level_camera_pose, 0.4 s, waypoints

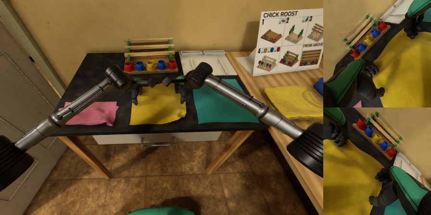R 88 465 464, 0 100 1, -19 -1 98, 54, tips 15 12 124, 21 81 125, 4 81 125, -13 81 121, -27 84 110. L -106 465 453, 0 100 2, -10 1 -100, 49, tips 14 -15 124, 21 -79 125, 4 -78 125, -12 -79 122, -28 -81 110. Base. Head -3 42. Camera 1280, 1 76 65, 100 -1 0
R522616366500600501481499598054t500500500i500500500m500500500r500500500l500500500 L473616363500600502490501400049t500500500i500500500m500500500r500500500l500500500 B500500500 E500500

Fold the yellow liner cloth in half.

R522617366500600501481499598030t500512500i500487500m500487500r500487500l500489500 L474617363500600502490501400031t501489500i500505500m500502500r500506500l500506500
